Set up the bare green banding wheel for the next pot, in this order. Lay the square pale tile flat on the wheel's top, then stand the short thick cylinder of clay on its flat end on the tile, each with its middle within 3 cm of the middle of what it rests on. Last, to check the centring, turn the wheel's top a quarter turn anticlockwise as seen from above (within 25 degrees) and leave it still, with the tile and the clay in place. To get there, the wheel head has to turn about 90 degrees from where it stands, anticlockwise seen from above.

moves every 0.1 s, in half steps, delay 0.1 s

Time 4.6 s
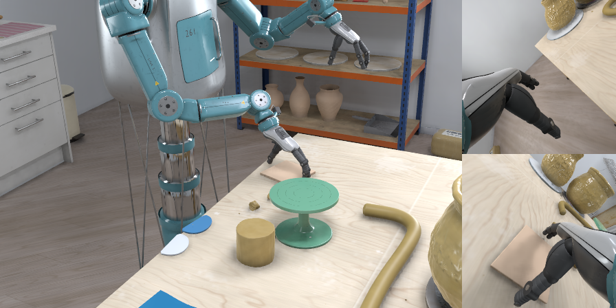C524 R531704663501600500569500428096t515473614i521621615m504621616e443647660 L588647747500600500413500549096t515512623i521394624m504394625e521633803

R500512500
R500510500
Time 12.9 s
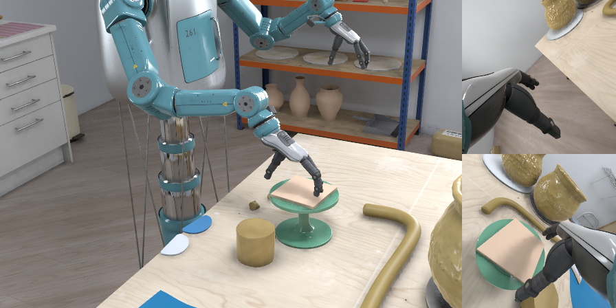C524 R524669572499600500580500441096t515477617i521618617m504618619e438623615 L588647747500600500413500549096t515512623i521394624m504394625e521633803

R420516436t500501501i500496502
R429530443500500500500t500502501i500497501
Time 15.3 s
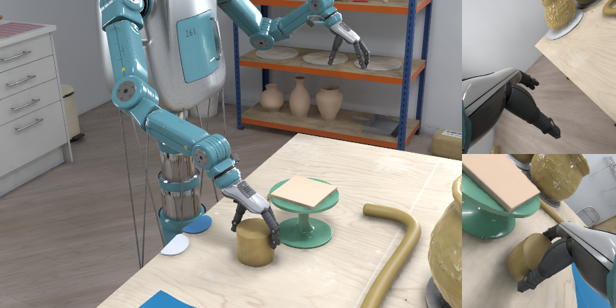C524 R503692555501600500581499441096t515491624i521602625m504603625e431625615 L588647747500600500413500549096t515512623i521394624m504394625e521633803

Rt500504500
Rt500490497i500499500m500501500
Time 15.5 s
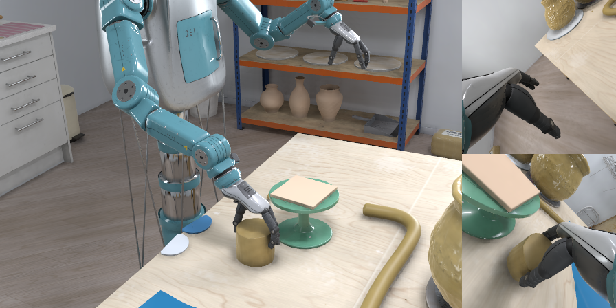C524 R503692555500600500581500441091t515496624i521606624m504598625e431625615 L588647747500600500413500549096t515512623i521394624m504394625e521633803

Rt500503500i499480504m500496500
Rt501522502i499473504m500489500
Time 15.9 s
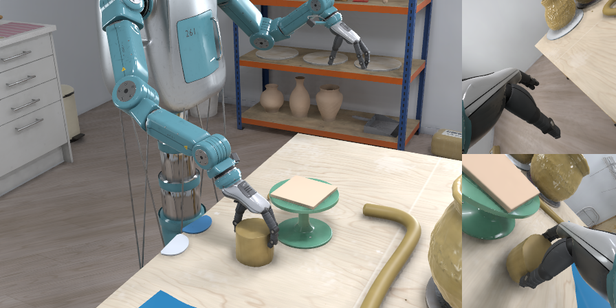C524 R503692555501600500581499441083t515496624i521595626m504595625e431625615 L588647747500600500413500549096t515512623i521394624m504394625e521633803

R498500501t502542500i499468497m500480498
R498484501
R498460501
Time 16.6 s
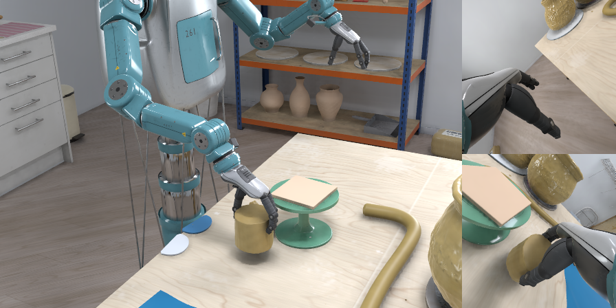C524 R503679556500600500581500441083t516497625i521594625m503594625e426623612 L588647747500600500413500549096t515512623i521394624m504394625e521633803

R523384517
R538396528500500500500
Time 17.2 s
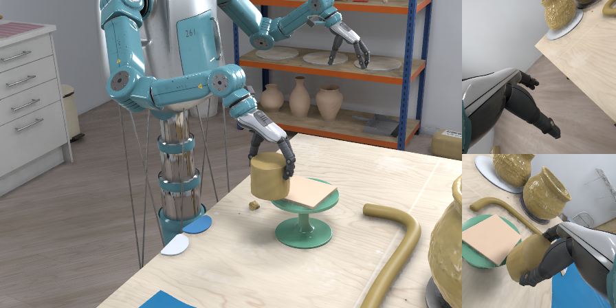C524 R515652565500600500580500441082t516497625i521594625m503594625e431617609 L588647747500600500413500549096t515512623i521394624m504394625e521633803

R573512558
R560518546500502500500
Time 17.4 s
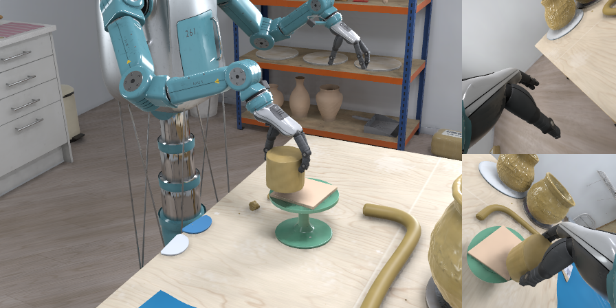C524 R525652572500600500580500441083t516497625i521594625m504595626e439618612 L588647747500600500413500549096t515512623i521394624m504394625e521633803

R537520531
R519518516
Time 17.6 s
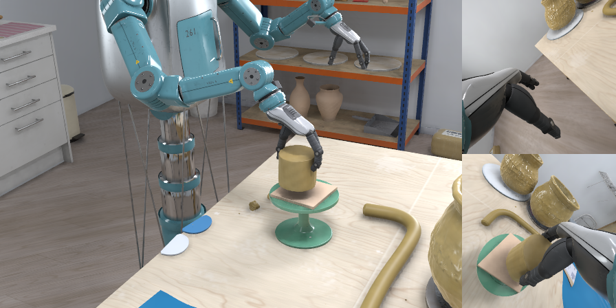C524 R531655577499600500580501440083t516497625i521594625m504595626e444619615 L588647747500600500413500549096t515512623i521394624m504394625e521633803

R506508504
R501498502
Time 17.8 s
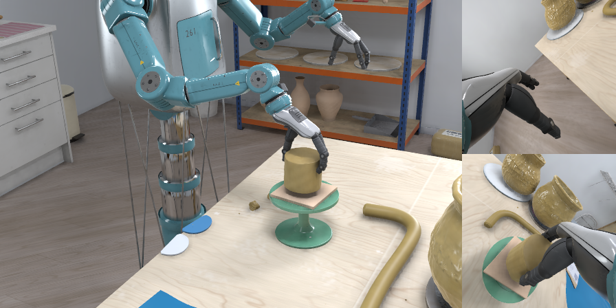C524 R534658579499600500580501440083t516497625i521594625m504595626e446620616 L588647747500600500413500549096t515512623i521394624m504394625e521633803

hold
hold
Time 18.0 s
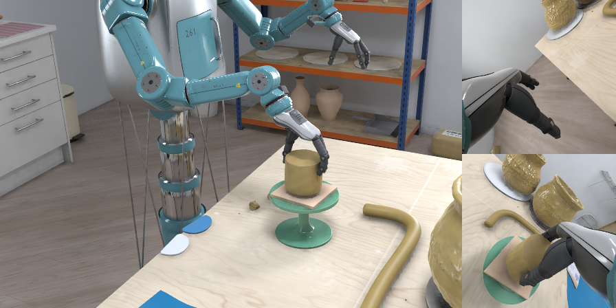C524 R534658579499600500580500440083t515497625i521594625m504595626e446620616 L588647747500600500413500549096t515512623i521394624m504394625e521633803

hold
hold
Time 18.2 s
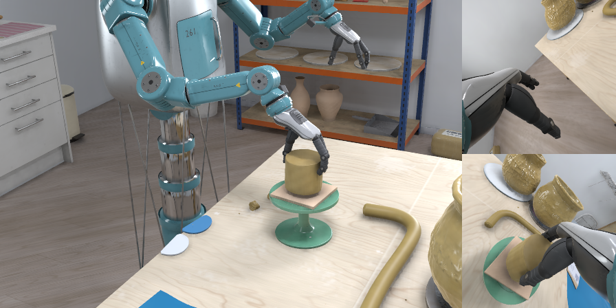C524 R534658579500600500580500440083t515497625i521594625m504595626e446620616 L588647747500600500413500549096t515512623i521394624m504394625e521633803

hold
R498492501
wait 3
R500496500
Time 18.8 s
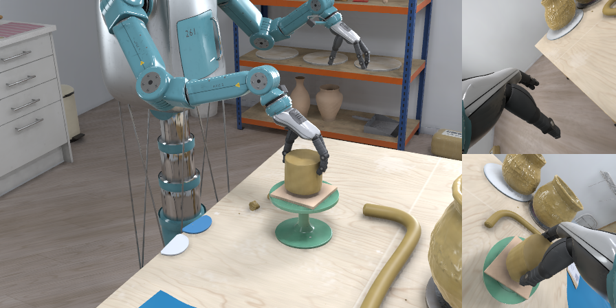C524 R534658579500600500580500440083t515497625i521594625m504595626e446620616 L588647747500600500413500549096t515512623i521394624m504394625e521633803

R502500499
R503504501
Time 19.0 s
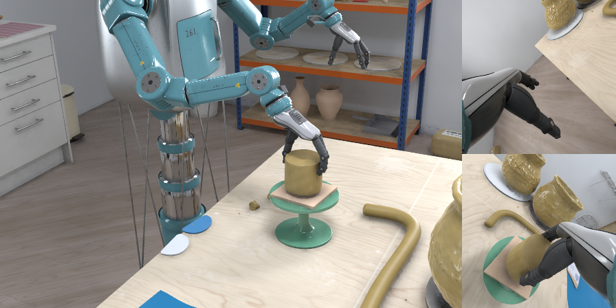C524 R534658579500600500580500440083t515497625i521594625m504595626e446620616 L588647747500600500413500549096t515512623i521394624m504394625e521633803

R501504502
R499504503
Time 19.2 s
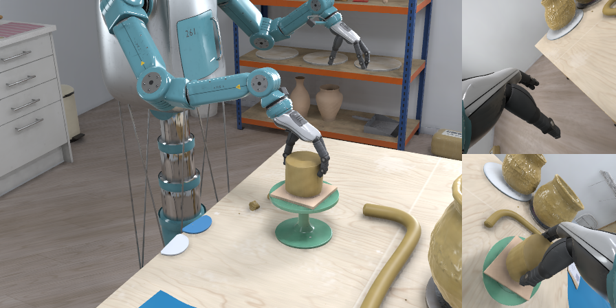C524 R534660579500600500580500440083t515497625i521594625m504595626e446620617 L588647747500600500413500549096t515512623i521394624m504394625e521633803

R499504503
R500506500
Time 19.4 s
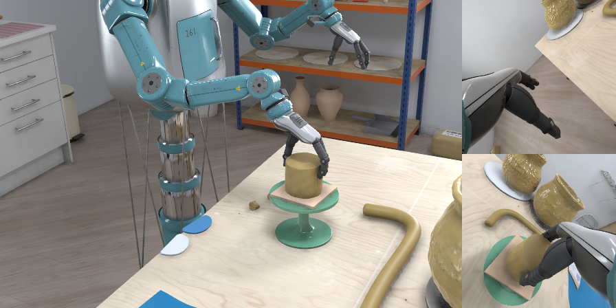C524 R534660579500600500580500440083t515497625i521594625m504595626e446621617 L588647747500600500413500549096t515512623i521394624m504394625e521633803

R498510501
R498494501
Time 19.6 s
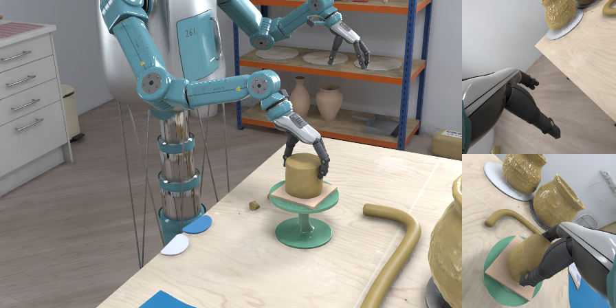C524 R534661579500600500580499440083t515496625i522594625m504595626e446621617 L588647747500600500413500549096t515512623i521394624m504394625e521633803

hold
hold
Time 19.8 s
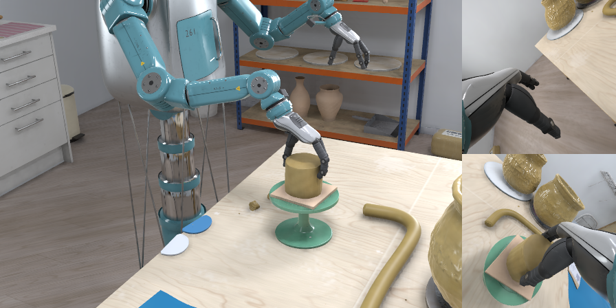C524 R534661579500600500580500440083t515497625i522594625m504595626e446621617 L588647747500600500413500549096t515512623i521394624m504394625e521633803

hold
hold
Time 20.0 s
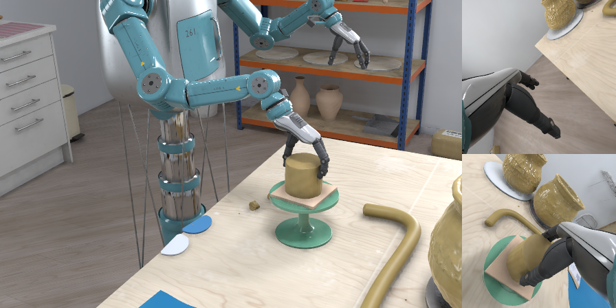C524 R534661579500600500580500440083t515497625i522594625m504595626e446621617 L588647747500600500413500549096t515512623i521394624m504394625e521633803

hold
R500502500t500528502i499477500m501486499
Rt500508501i500493501m500496500
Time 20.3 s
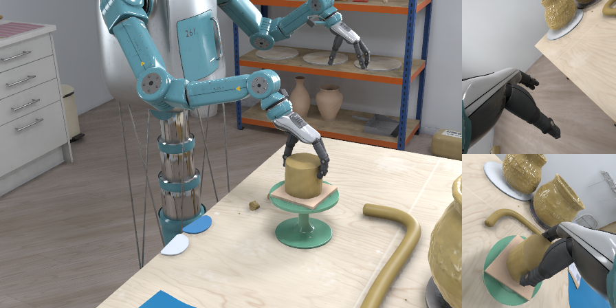C524 R534661579500600500580500440083t515497625i522594625m504595626e446621617 L588647747500600500413500549096t515512623i521394624m504394625e521633803

Rt500499500i500501500m500501500
Ri500501500m500501500
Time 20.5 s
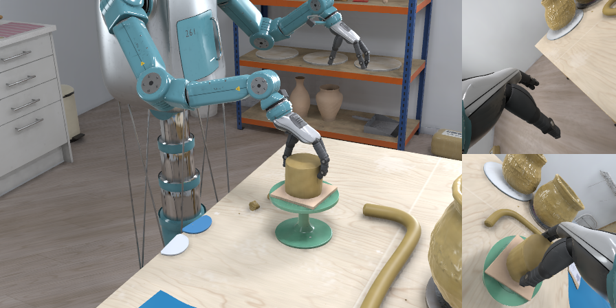C524 R534661579500600500580500440084t515496625i522595625m504595626e446621617 L588647747500600500413500549096t515512623i521394624m504394625e521633803

Rt500499500i500502500m500502500
Ri500502500m500502500
Rt500496499i499507499m500507500
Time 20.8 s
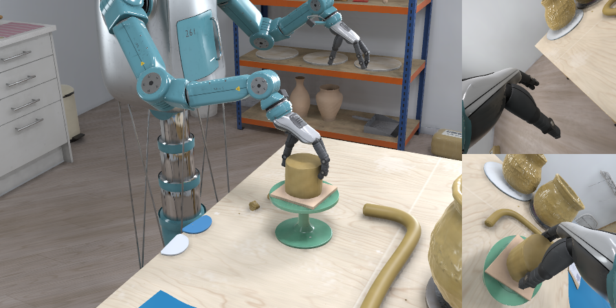C524 R534661579500600500580500440090t515492624i522598625m504598625e446621617 L588647747500600500413500549096t515512623i521394624m504394625e521633803

Rt500489495i499513496m500513498
Rt500484492i499515494m500513496
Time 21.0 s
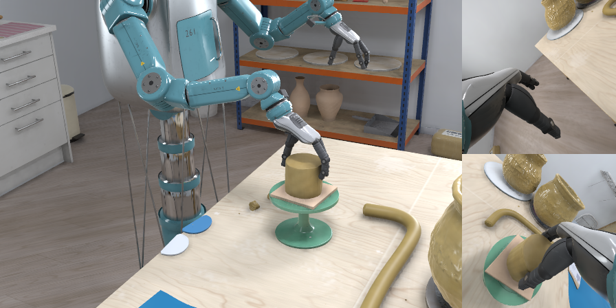C524 R534661579500600500580500440096t515490623i522602625m504602626e446621617 L588647747500600500413500549096t515512623i521394624m504394625e521633803

Rt500490495i500509496
R501502502t500498499i500503499
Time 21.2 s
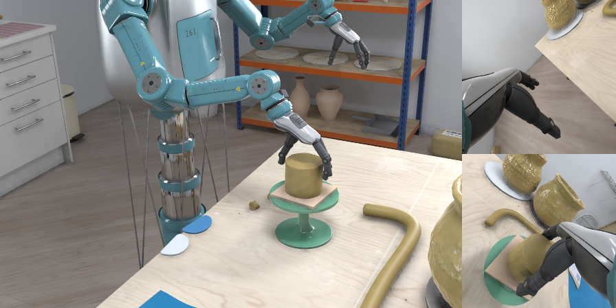C524 R534661579500600500580500440096t515480619i521612621m504611623e446621617 L588647747500600500413500549096t515512623i521394624m504394625e521633803

hold
R500502500t500503502
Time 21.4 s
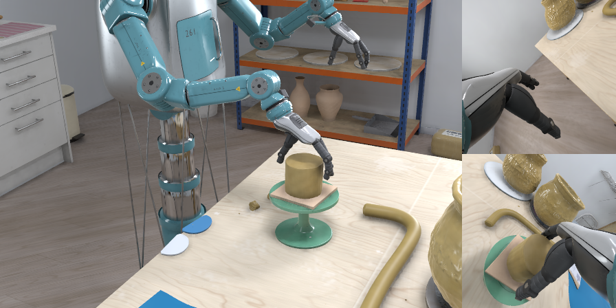C524 R534661579500600500580500440096t515479618i521613620m504612622e446621617 L588647747500600500413500549096t515512623i521394624m504394625e521633803

Ri500499500
Rt500501500
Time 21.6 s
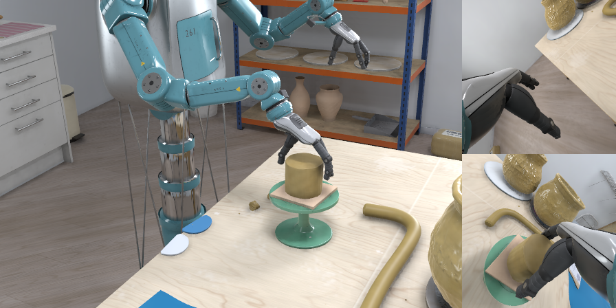C524 R534661579500600500580500440096t515481619i521613621m504613622e446621617 L588647747500600500413500549096t515512623i521394624m504394625e521633803

hold
R500490500
R501474502
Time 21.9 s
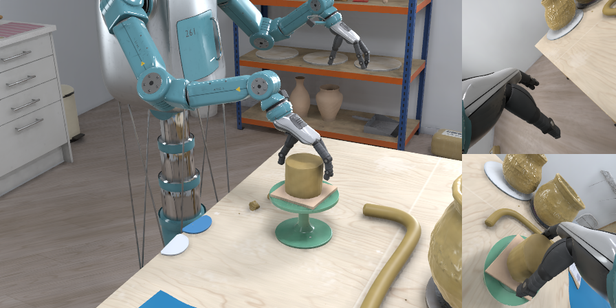C524 R534661579500600500580500440096t515482620i521612620m504613622e446621617 L588647747500600500413500549096t515512623i521394624m504394625e521633803

R501456515t500501501
R502442538t500509503i500494502m500497501
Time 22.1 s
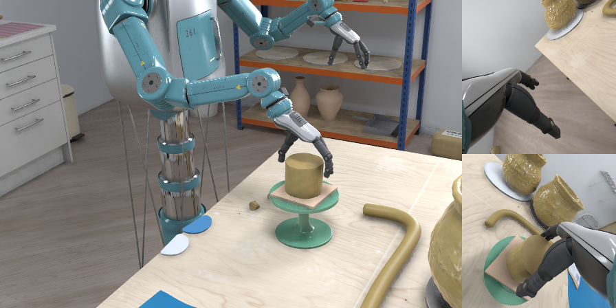C524 R534659579500600500580500440096t515482619i521612620m504613622e447620617 L588647747500600500413500549096t515512623i521394624m504394625e521633803

R500444562t500501501i500498501m500498501
R500460584500498500500t500507502i500496502m500498501
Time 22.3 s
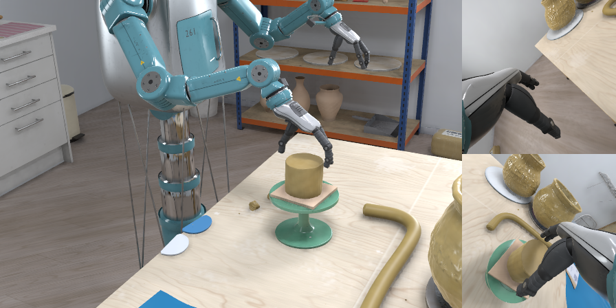C524 R534653583500600500580500440096t515484620i521611621m504612622e446620616 L588647747500600500413500549096t515512623i521394624m504394625e521633803

R499492588t500520503i500488503m500493501
R501534581t500499500i500501500m500501500
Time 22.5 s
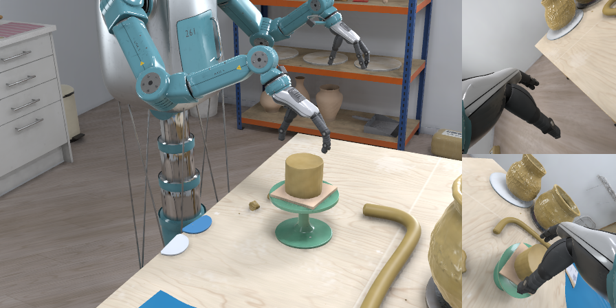C524 R534648591500600499580499440096t515486621i521609622m504611623e446621617 L588647747500600500413500549096t515512623i521394624m504394625e521633803

R502568561t500507502i500495502m500497501
R500588539t500488498i500506499m500502501
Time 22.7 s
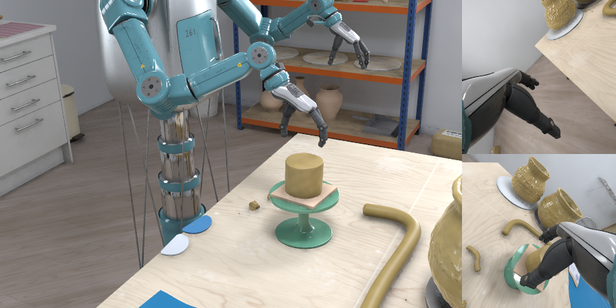C524 R534651600500600499580499441093t515497624i521603624m504607623e445625620 L588647747500600500413500549096t515512623i521394624m504394625e521633803

R499590520
R500580506
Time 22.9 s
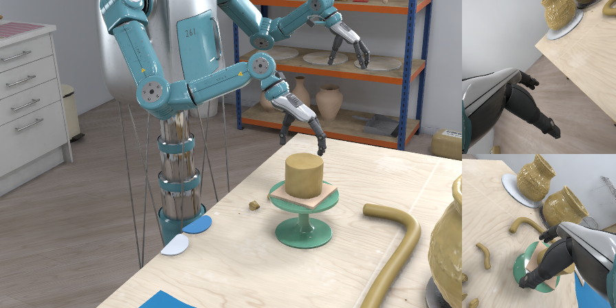C524 R534660605500600500580500441096t515493624i521604624m504608624e444629623 L588647747500600500413500549096t515512623i521394624m504394625e521633803

R501562502
R501544502
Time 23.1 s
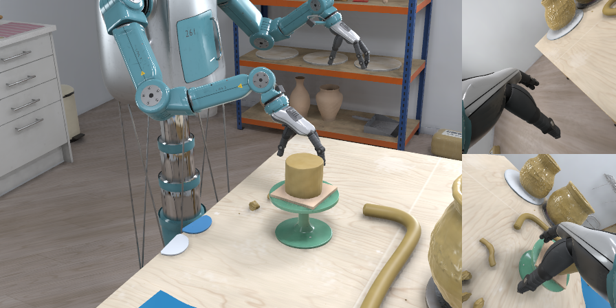C524 R534669606500600500580500441096t515486622i521608623m504609624e443631626 L588647747500600500413500549096t515512623i521394624m504394625e521633803

R500526500
hold
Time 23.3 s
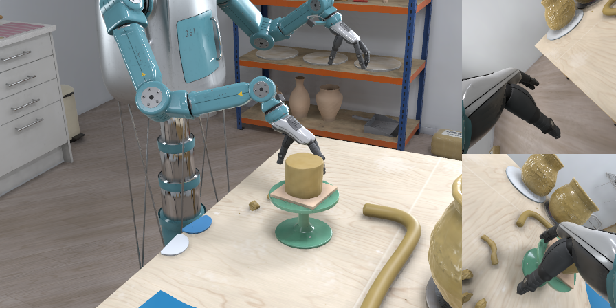C524 R534674606500600500580500441096t515485622i521608623m504609624e442633627 L588647747500600500413500549096t515512623i521394624m504394625e521633803

hold
hold
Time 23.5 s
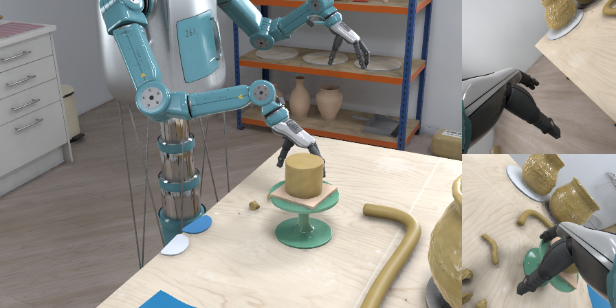C524 R534675606500600500580500441096t515485622i521608623m504609624e442633627 L588647747500600500413500549096t515512623i521394624m504394625e521633803

R500502500
hold
R498504501
hold
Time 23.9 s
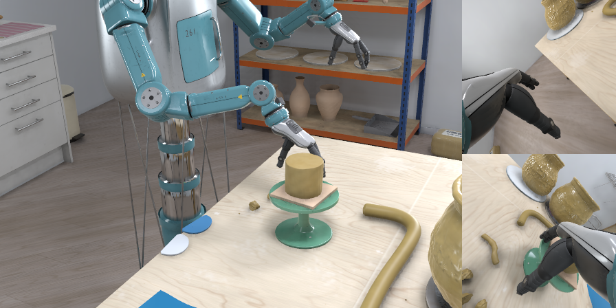C524 R534675606500600500580500441096t515485622i521608623m504610624e442633627 L588647747500600500413500549096t515512623i521394624m504394625e521633803

R494504502
R488504507m500499500
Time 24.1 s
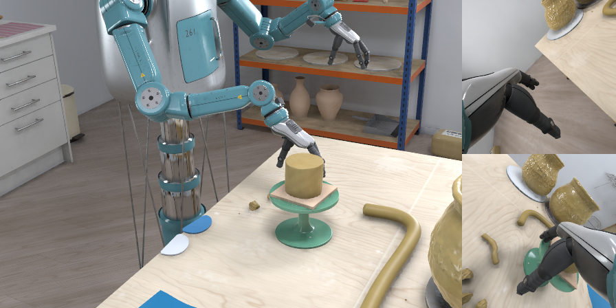C524 R534675606500600499580499441096t515485622i521608623m504610624e441633627 L588647747500600500413500549096t515512623i521394624m504394625e521633803

R473504512
R460504517
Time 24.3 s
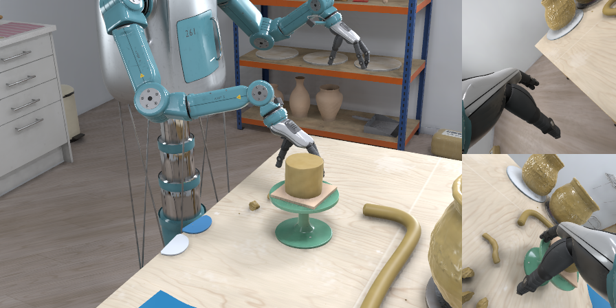C524 R533675607501600499581499441096t515485622i521608623m504610624e440634627 L588647747500600500413500549096t515512623i521394624m504394625e521633803

R447504513
R436504505
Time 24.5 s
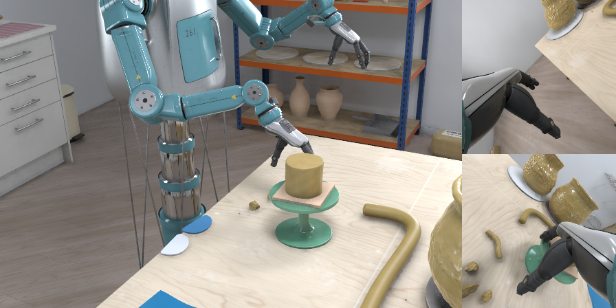C524 R529676609501600499581499441096t515485622i521608623m504610623e436635627 L588647747500600500413500549096t515512623i521394624m504394625e521633803

R431504494m500498501
R432504483
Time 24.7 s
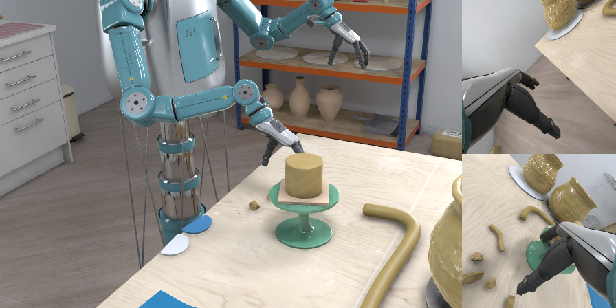C524 R523676609501600499581499441096t515485622i521608623m504610623e430636626 L588647747500600500413500549096t515512623i521394624m504394625e521633803

R441504475m499498501
R453506471
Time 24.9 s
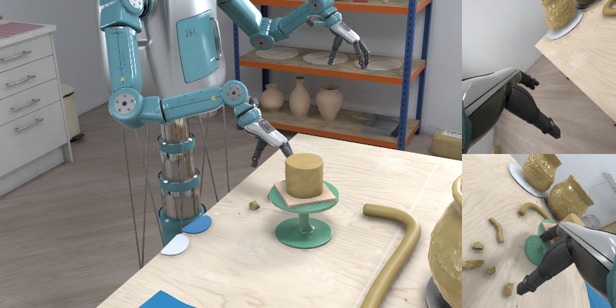C524 R514676607501600499581498441096t515485622i521608623m505610624e420635624 L588647747500600500413500549096t515512623i521394624m504394625e521633803

R466506472
R477506479
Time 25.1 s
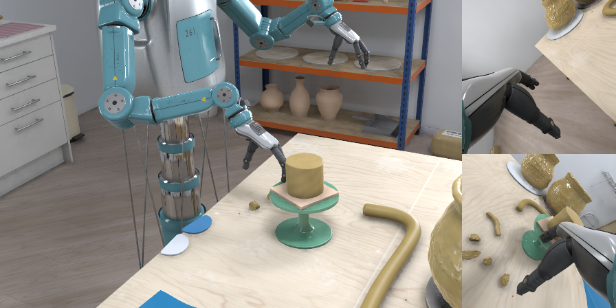C524 R511675605501600499581498441096t515485622i521608623m504609624e417635623 L588647747500600500413500549096t515512623i521394624m504394625e521633803

R486506486
hold
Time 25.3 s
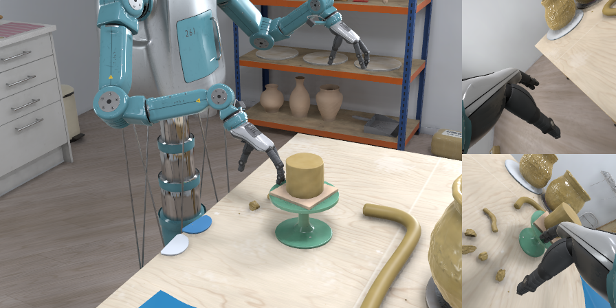C524 R508675602501600499581498441096t515485622i521608623m504609624e415634622 L588647747500600500413500549096t515512623i521394624m504394625e521633803

hold
hold
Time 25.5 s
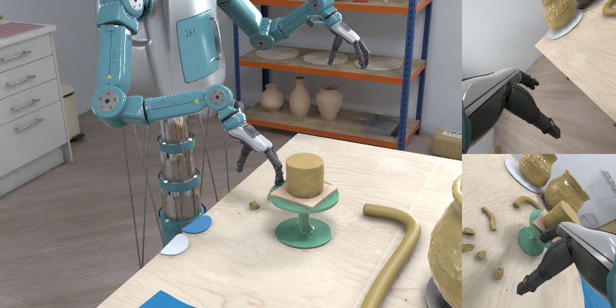C524 R507675602501600499580498441096t515485622i521608623m504609624e414633622 L588647747500600500413500549096t515512623i521394624m504394625e521633803

R500486500
R496468501
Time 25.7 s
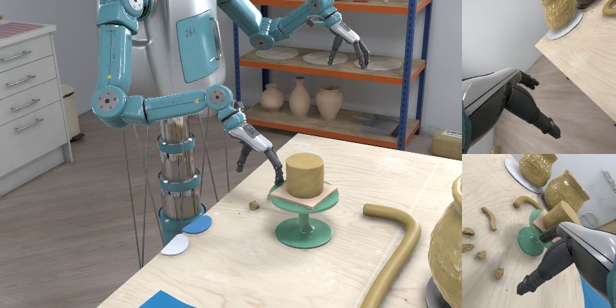C524 R507675602501600499580498441096t515485622i521608623m504609624e414633622 L588647747500600500413500549096t515512623i521394624m504394625e521633803

R485444510m501500500
R468432523m501501500
